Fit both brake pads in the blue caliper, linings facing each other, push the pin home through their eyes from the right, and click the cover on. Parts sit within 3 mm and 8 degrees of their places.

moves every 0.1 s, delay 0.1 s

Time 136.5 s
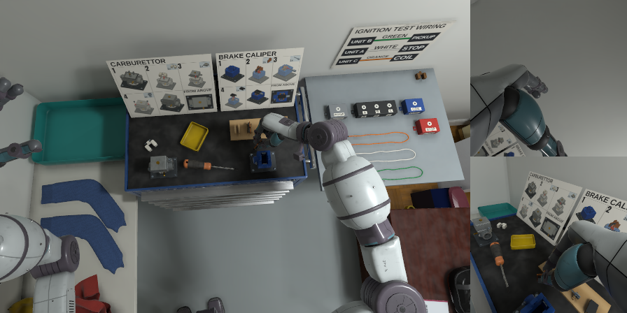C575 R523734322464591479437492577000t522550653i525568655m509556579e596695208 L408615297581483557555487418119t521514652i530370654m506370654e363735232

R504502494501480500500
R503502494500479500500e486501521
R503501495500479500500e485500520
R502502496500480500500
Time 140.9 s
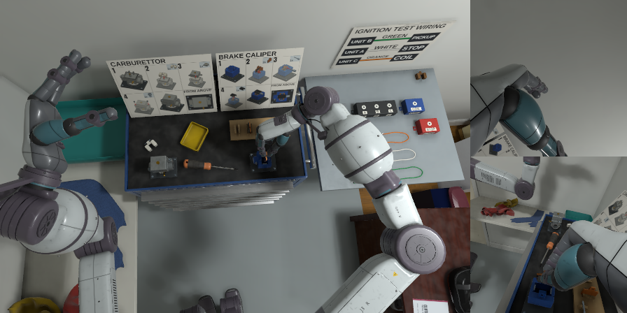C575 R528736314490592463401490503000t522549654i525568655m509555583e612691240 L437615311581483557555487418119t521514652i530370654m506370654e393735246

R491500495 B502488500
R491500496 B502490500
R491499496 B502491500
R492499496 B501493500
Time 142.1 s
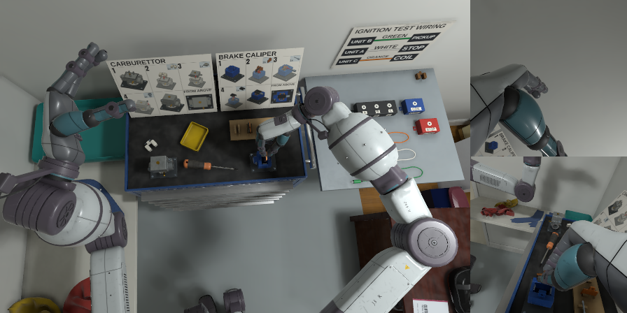C575 R528735314489592462401490503000t522549654i525568655m509555583e619690244 L445615315581483557555487418119t521514652i530370654m506370654e400735250

hold
hold
R500501500501501500500
R500503499503502500500
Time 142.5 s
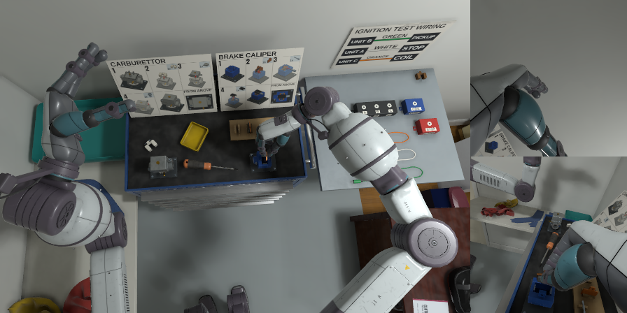C575 R529736314489592463401490503000t522549654i525568655m509555583e619690244 L445615315581483557555487418119t521514652i530370654m506370654e400735250

R500505498505503500500
R500506499505504500500
R500506499505504501500
R500506499
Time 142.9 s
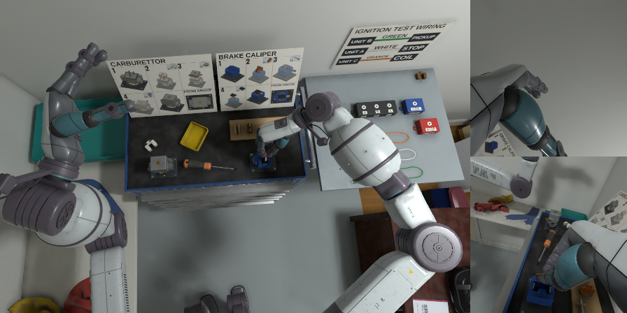C575 R528738314488594469401490507000t522549654i525568655m509555583e622691241 L445615315581483556555487417119t521514652i530370654m506370654e400735250

R499506499502501500500
R499506500
R499506500
R499506500
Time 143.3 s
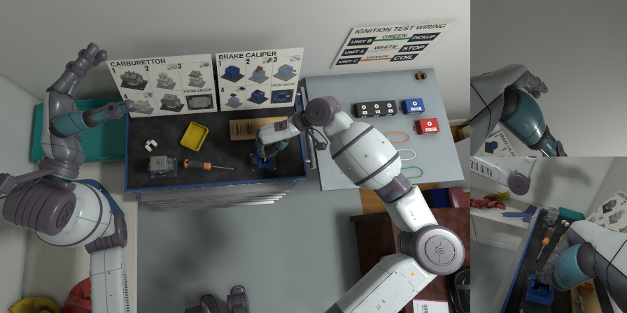C575 R528740314487595471401489508000t522549654i525568655m509555583e623692239 L445615315581483557555487418119t521514652i530370654m506370654e400735250

R500506500500501500500
R500505500500502500500
R499503499500503500500
R498501499500503500500
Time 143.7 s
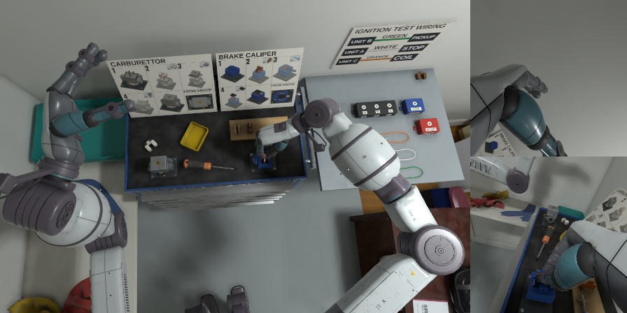C575 R528743314487595471401489510000t522549654i525568655m509555583e624693239 L445615315581483557555487418119t521514652i530370654m506370654e400735250

R498500499
R498500499
R499500498
R500500497
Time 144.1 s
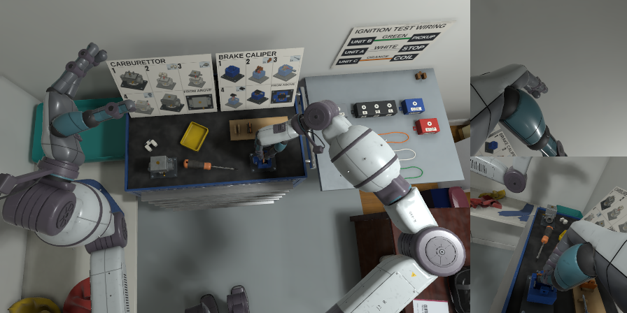C575 R527743313486595472401490512000t522549654i525568655m509555583e624693238 L445615315581483557555487418119t521514652i530370654m506370654e400735250

R500500497499499500500
R499501498496497500500
R498501501494494500500t502506498i500496499m500500501
R498502504492493499500
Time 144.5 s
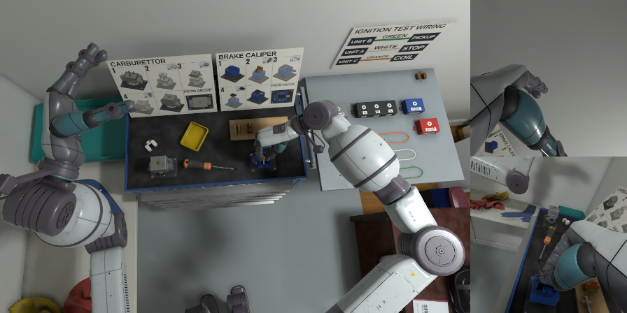C575 R527743312487594468401490510000t522549654i525568655m509555583e624693239 L445615315581483557555487418119t521514652i530370654m506370654e400735250

R497503506491494498500
R497504505490496497500i501494498
R497504504491498496500t502504499
R498504503493500496500
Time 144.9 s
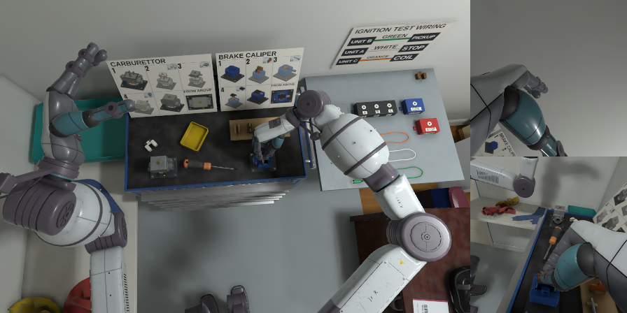C575 R526744314492589456400493504000t522550653i524569655m509555584e617692246 L445615315581483557555487418119t521514652i530370654m506370654e400735250

R499504502497502496500
R500503500500503497500
R501501499502503498500
R501500499502503499500
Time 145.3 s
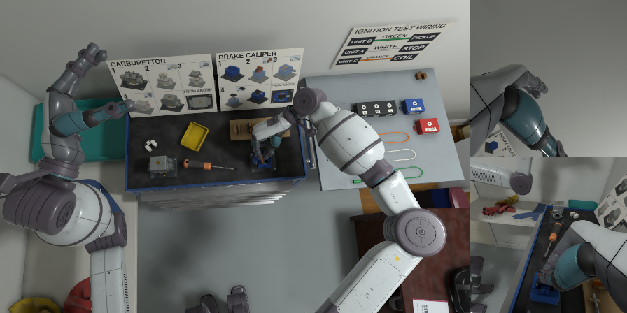C575 R526745314495588453400498507000t522549654i525568655m509555584e614691249 L445615315581483557555487418119t521514652i530370654m506370654e400735250

hold
hold
Rt501506498
hold
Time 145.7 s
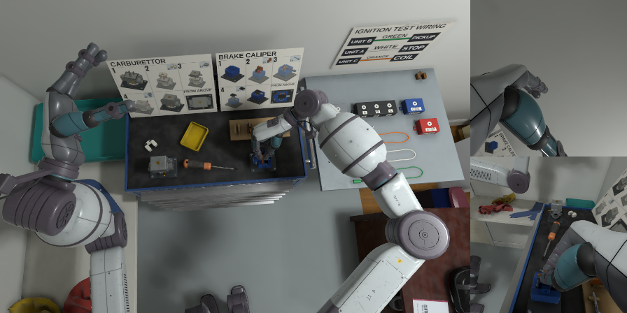C575 R526745314495589454400499509000t522549654i525568655m509555584e615691248 L445615315581483557555487418119t521514652i530370654m506370654e400735250

Rt500503499i500498499
Rt500499500i500499500
Ri500501500
Rt501499500
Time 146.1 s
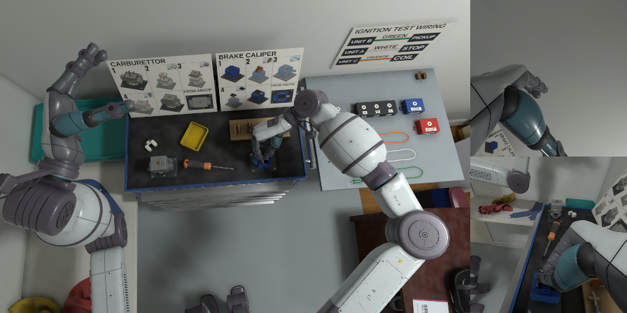C575 R526745314495589454400499509000t522549654i524569655m509555584e616691248 L445615315581483557555487418119t521514652i530370654m506370654e400735250

Rt501499500i500501500
Rt501499500i500501500
Rt500494500i499505500
Rt499491500i499508500m500500504
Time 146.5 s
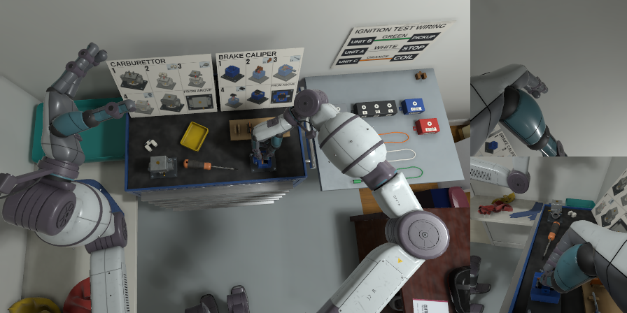C575 R526745314495589454400499509000t523547654i524570655m509555584e616691248 L445615315581483557555487418119t521514652i530370654m506370654e400735250

R500494501503500500500t499489500i499510500m500500507
R500487502507500500500t499487500i499511500
R499483505512499500500t499487500i499507500m500499504
R497486508516499500500t500494500m500500502
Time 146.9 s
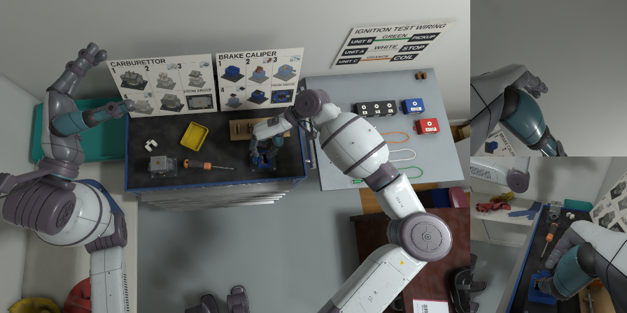C575 R526742315495591460400498509013t521535653i523582655m509555590e616690247 L445615315581483557555487418119t521514652i530370654m506370654e400735250

R495492513519499500500t500499500m500500502
R494498515520499501500
R494501517520499501500
R495503517520499501500t500501500e508504492
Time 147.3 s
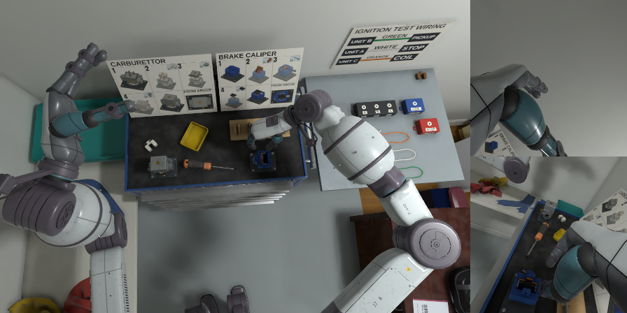C575 R524740321495599485400496506018t521531653i523584655m509554592e619688244 L445615315581483557555487418119t521514652i530370654m506370654e400735249

R494503517520499501500e508505492
R494504517521499501500e508508493
R494504517521499501500e508505492
R495505517521499501500e508506492
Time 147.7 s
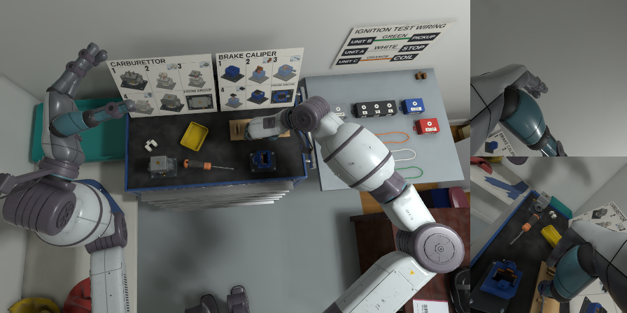C575 R521741330494599513400494503017t521532653i523584655m509554593e622690241 L445615315581483557555487418119t521514652i530370654m506370654e400735250

R494506517520499501500
R494508517520499501500
R495509517520499501500
R495509516519499501500
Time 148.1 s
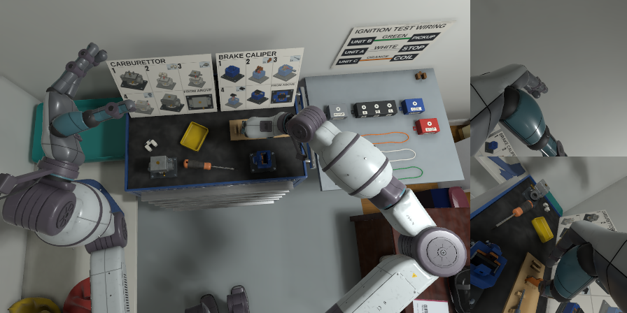C575 R519743338493592539400492499017t521532653i523584655m509554593e624692239 L445615315581483557555487418119t521514652i530370654m506370654e400735250

R496507513515499501500
R497505509511499501500
R498503505507500500500
R499501502503500500500
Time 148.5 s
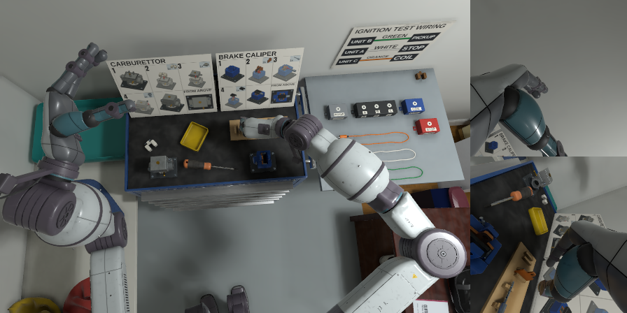C575 R517746344491583556400492496017t521532653i523584655m509554593e626694237 L445615315581483557555487418119t521514652i530370654m506370654e400735250

hold
hold
R500502500t500501500i500497500
R499509499t500504500i501494500
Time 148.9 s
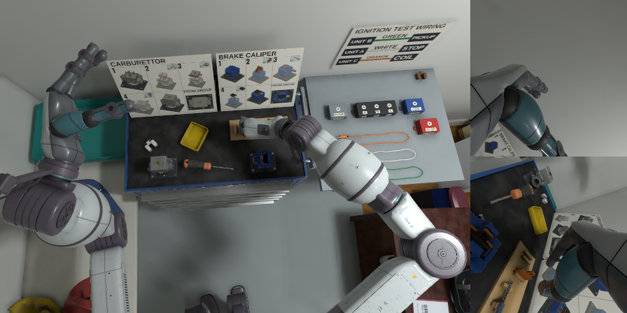C575 R517745344491582557400492496017t521532653i523584655m509554593e626694237 L445615315581483557555487418119t521514652i530370654m506370654e400735250

R499517498t500505500i501493500
R499519499t500505500i501493500
R499517500t500505500i501493500
R498512501t500505500i501493500
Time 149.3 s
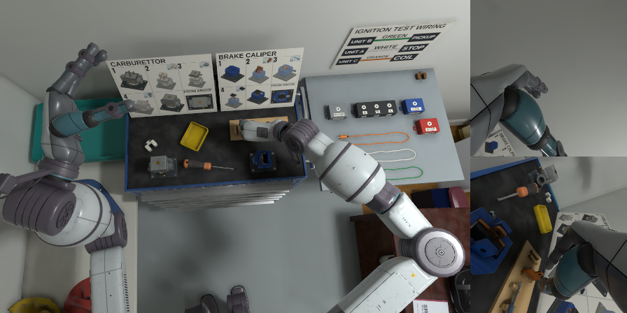C575 R517752344491582557400492497008t522537653i524576655m509554593e626695237 L445615315581483557555487418119t521514652i530370654m506370654e400735250

R498509502t500505500i501493500
R499506503t500505500i501493500
R500505502t500505500i501494500
Rt499505500i500495499
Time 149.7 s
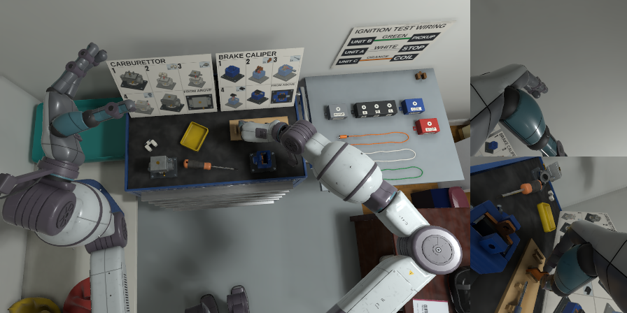C575 R516755345491582557400492496000t522543653i525568656m509554593e625696238 L445615315581483557555487418119t521514652i530370654m506370654e400735250

Rt500505500
R500500500t500502499i500496499
Rt501505498i501492498m500500498
Rt501508497i502489496m500499496
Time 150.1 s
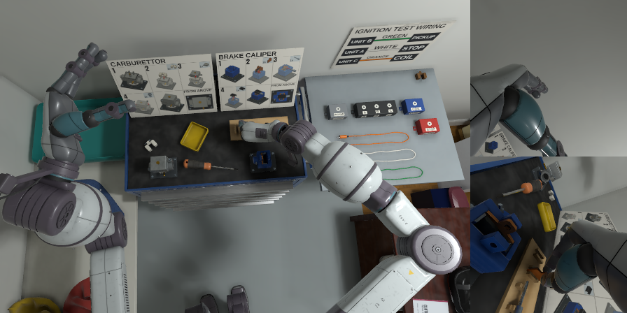C575 R516755345491582557400492496000t521546654i525566656m509554593e625696238 L445615315581483557555487418119t521514652i530370654m506370654e400735250

Rt501509497i502489496
Rm500500496
Rm500500496
Rm500500496
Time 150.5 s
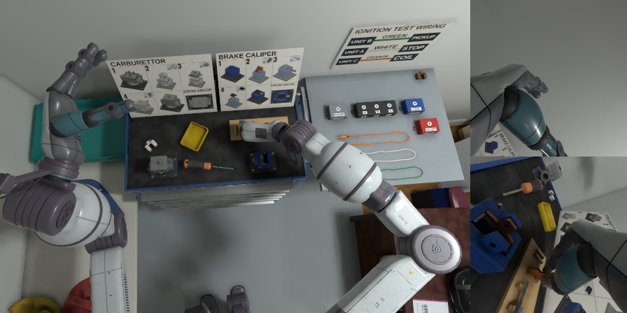C575 R516756345491582557400492497000t522546653i525565655m509554588e625696238 L445615315581483557555487418119t521514652i530370654m506370654e400735250

Rm500500496
hold
R500499500m500500496
R500496500
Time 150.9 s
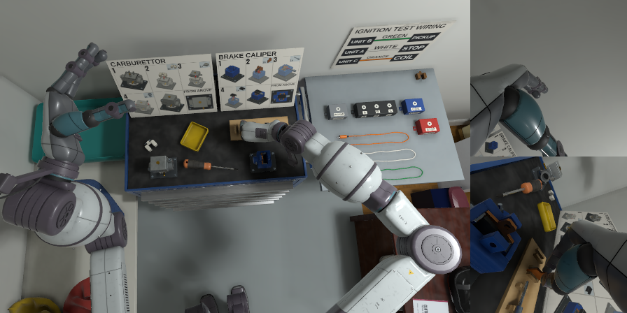C575 R516756345491582557400492497000t522546653i525565655m509554583e625696238 L445615315581483557555487418119t521514652i530370654m506370654e400735250

R500490500m500501497
R501483499
R503475494
R505469487498500499500i501491497m500501499
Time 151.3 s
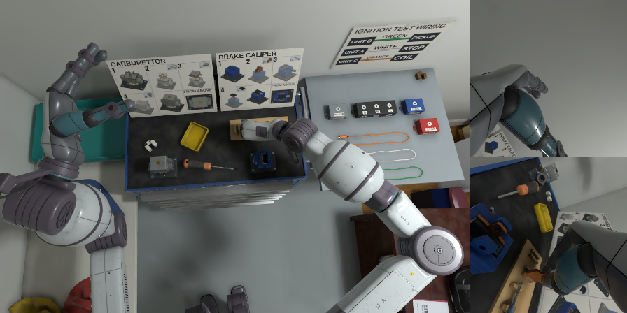C575 R517751345491582557400492497000t521546653i525564655m509555580e625695238 L445615315581483557555487418119t521514652i530370654m506370654e400735250

R508464478497500498500e510496486
R511462470495500498500
R515472461494500497500
R517483455493500497500
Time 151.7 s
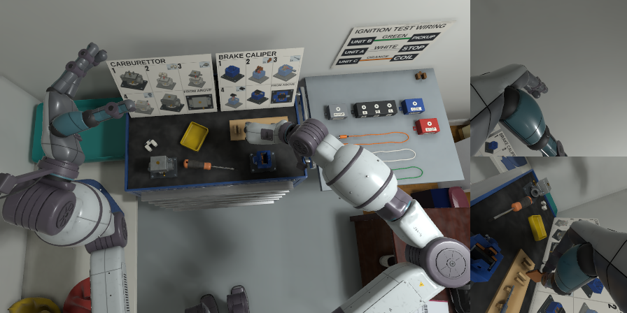C575 R520737335493584553400494497000t521546653i525564655m509556579e629693232 L445615315581483556555487417119t521514652i530370654m506370654e400735250

R517496455493500496500
R516502460494500497500
R512505469494500497500
R508504478
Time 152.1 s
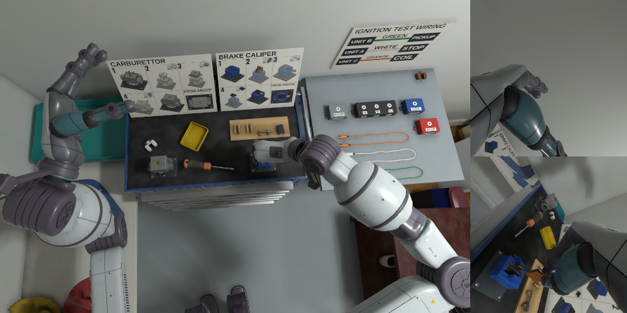C575 R527735317497588547400498497000t521546653i525564655m509556579e636695222 L445615315581483556555487417119t521514652i530370654m506370654e400735250

R503502489497500499500
R501501496
hold
hold
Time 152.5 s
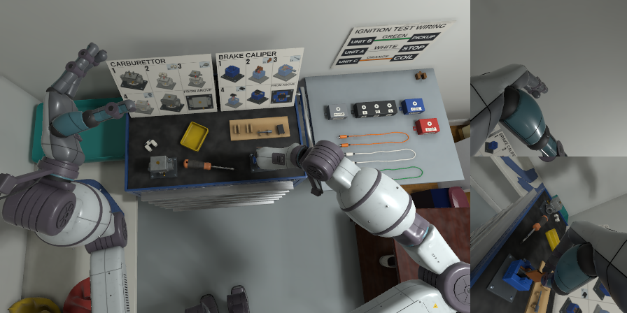C575 R528736313498590544400499498000t521546653i525564655m509556579e638697218 L445615315581483557555487418119t521514652i530370654m506370654e400735250

R500501500
R500503500500502502500
R499505500500505504500
R499506499500507505500t503509497
R499505499501507505500
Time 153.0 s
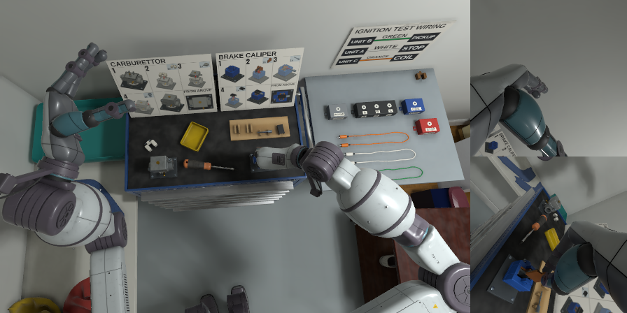C575 R528737313497590544400497501000t521546653i525564655m509556579e638698218 L445615315581483557555487418119t521514652i530370654m506370654e400735250

R499505500501505505500
R499506500500503503500
R500506500
R501506500
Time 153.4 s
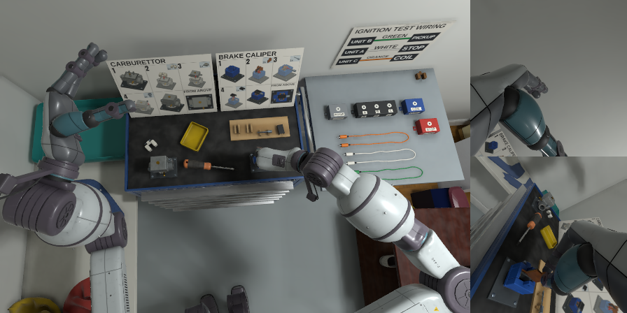C575 R528739313495589544401491508000t521546653i525564655m509556579e640700215 L445615315581483557555487418119t521514652i530370654m506370654e400735250

R502506500
R501507500500501500500
R501506500500502500500
R501504500501503500500
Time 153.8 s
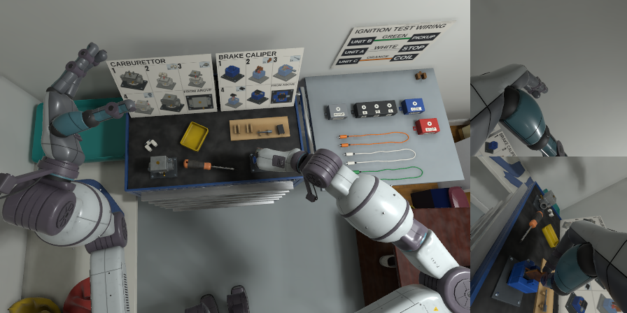C575 R528742313496590544401491509000t521546653i525564655m509556579e640700215 L445615315581483557555487418119t521514652i530370654m506370654e400735250

hold
R502500501500502500500
R502500501
R501500503
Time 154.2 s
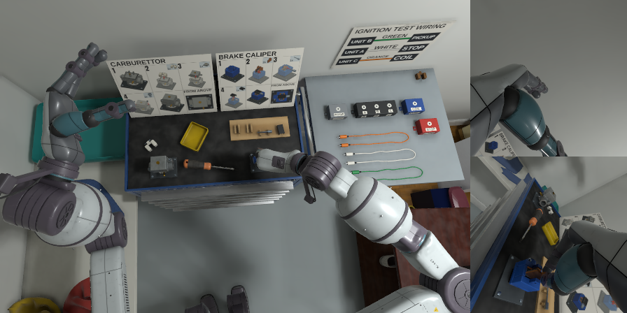C575 R529743313497589545401491512000t521546653i525564655m509556579e640701214 L445615315581483557555487418119t521514652i530370654m506370654e400735250

R500500503
R500500503501499500500
R501501502503497500500
R502502500506495500500
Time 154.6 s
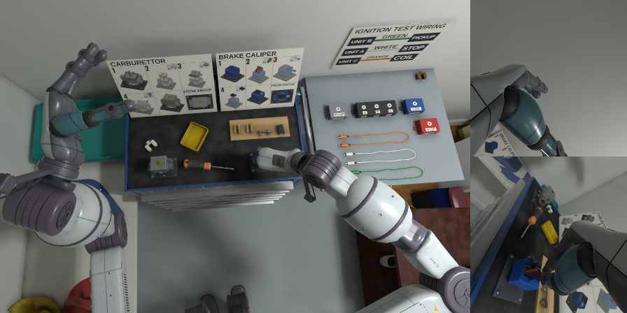C575 R529743314497589545401491512000t522546653i525564655m509556579e640701215 L445615315581483557555487418119t521514652i530370654m506370654e400735250

R503502497508494501500
R503502495509494502500
R502503495509495502500
R502504495509497503500
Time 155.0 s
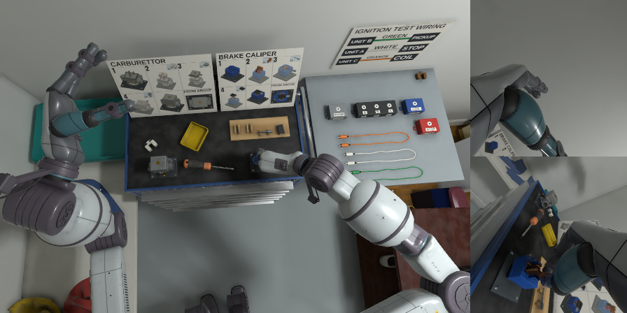C575 R530743314492584553401489503000t522546653i525564655m509556579e642703211 L445615315581483557555487418119t521514652i530370654m506370654e400735250

R502504496507499504500
R501504497504501505500
R501504500501503504500
R500503501499504503500
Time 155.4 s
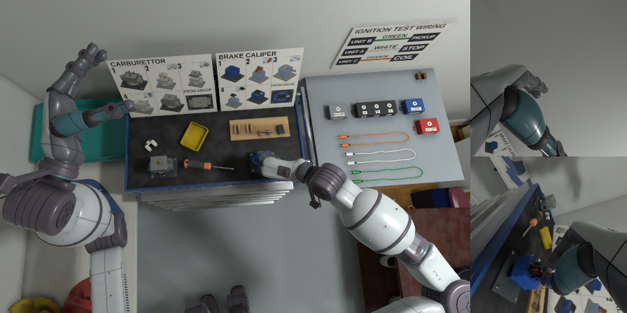C575 R530744312487578561401483500000t522546653i525564655m509556579e645707205 L445615315581483557555487418119t521514652i530370654m506370654e400735250

R499502501498503501500
hold
hold
Rt502508498i501492498
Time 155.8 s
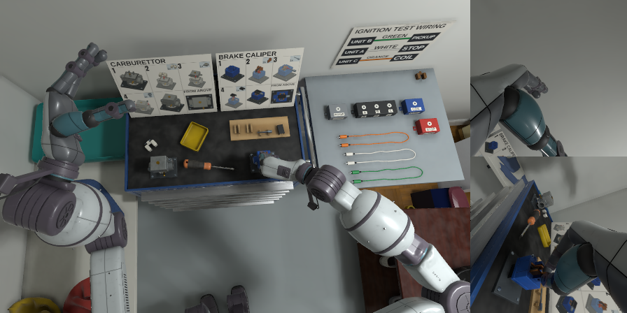C575 R530745312488579560402481504000t521546653i525564655m509556579e645708205 L445615315581483557555487418119t521514652i530370654m506370654e400735250

R500500500t501503499i501497499
Rt500499500i500499500
Ri500501500
Ri499503501
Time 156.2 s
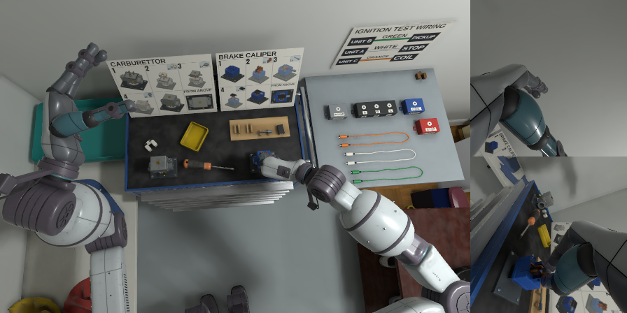C575 R530745312488579560402481504000t521545653i525564655m509556579e645708205 L445615315581483557555487418119t521514652i530370654m506370654e400735250

Rt501500500i499505501
Rt501499500i500504500
R500500500499501501500t501494500i499509500m500499502
R500495501497503502500t501489500i498516499m500499507
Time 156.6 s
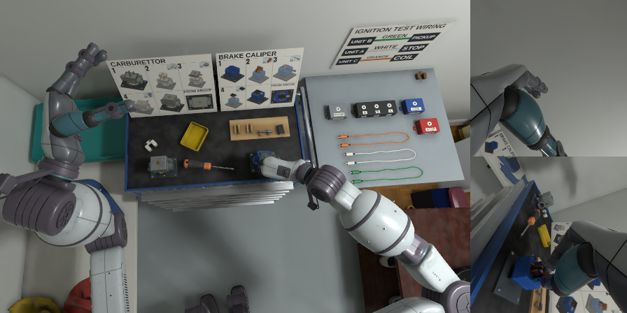C575 R530745312488579560402481504000t521544653i525565655m509556579e645708205 L445615315581483557555487418119t521514652i530370654m506370654e400735250

R501489502495506504500t501484500i498519498m500498509
R501487505492509507500t500487500i498515499m500499508
R503490507490511509500t500494500i499507500m500501505
R504495510489512510500t500501500m500500503
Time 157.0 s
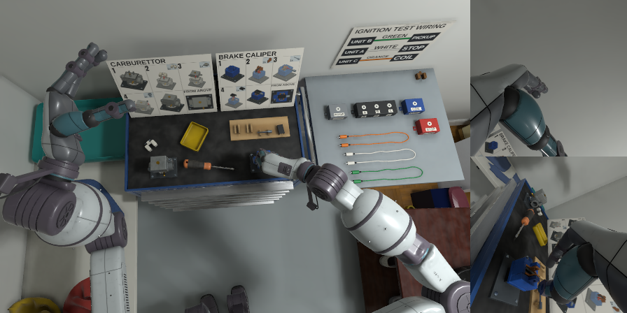C575 R530742313488582556404476514019t522529653i523584654m509554588e644707205 L445615315581483557555487418119t521514652i530370654m506370654e400735250

R505499512489513510500t500503500m500500503
R505502513488513510500m500500503
R506504513488514510500
R506505513488514510500
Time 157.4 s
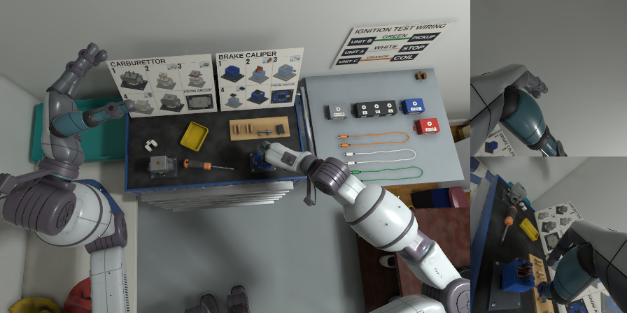C575 R532741317484589544412467535019t522530653i523586654m509554592e644706207 L445615315581483557555487418119t521514652i530370654m506370654e400735250

R506506513489513510500
R506506513489513510500
R506506513489513510500
R507506513488513510500
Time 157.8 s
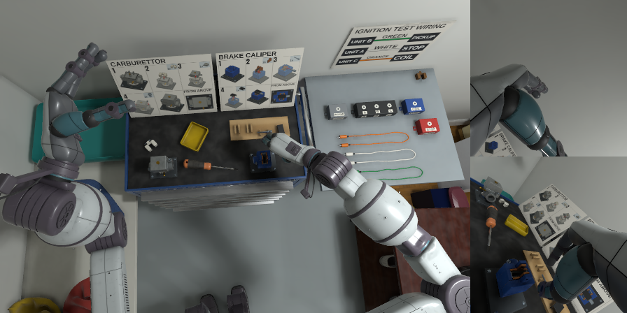C575 R534744322479592532426464556019t522530653i523586654m509554593e643705209 L445615315581483557555487418119t521514652i530370654m506370654e400735250

R507506513488513509500
R507507513489514509500
R506507513489514510500
R506507513489513510500e498501506
